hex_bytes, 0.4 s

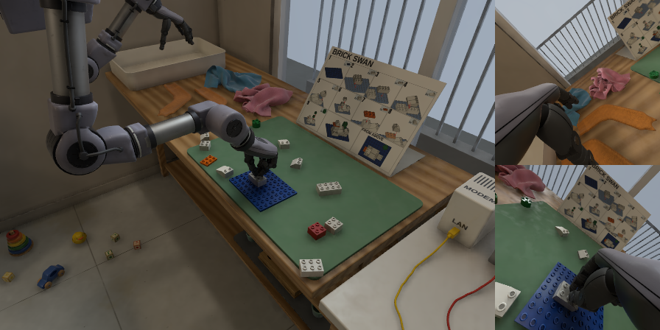R 26 576 745, 0 100 0, 83 0 56, 0, tips 15 38 124, 21 51 125, 5 51 125, -11 40 66, -27 37 60. L -269 369 1258, 0 100 0, -82 0 -58, 96, tips 15 12 123, 26 -105 124, 5 -106 125, -16 -106 122, -40 -102 103. Base. Camera 631, -1 60 80, 100 1 0

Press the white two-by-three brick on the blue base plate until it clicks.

8007F888C800800800FFF80F8AD7B87F47967D58007A67D38038017EF800800800800800800800800800000800800800800800800800800800800800800800800800800800800
